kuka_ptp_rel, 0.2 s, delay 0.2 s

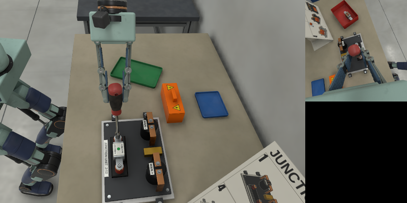R joints 2 15 -13 93 -31 64 81, 504 -248 245, 6 -54 -84, -99 -12 0, 32. Torso joints 296. Camera 555 -620 674, 7 63 -77, 100 0 9

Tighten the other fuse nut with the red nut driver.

PTP_REL {A1 0.31, A2 -1.36, A3 0.34, A4 1.59, A5 -0.17, A6 -1.70, A7 -2.53}
GRIP(0.5)
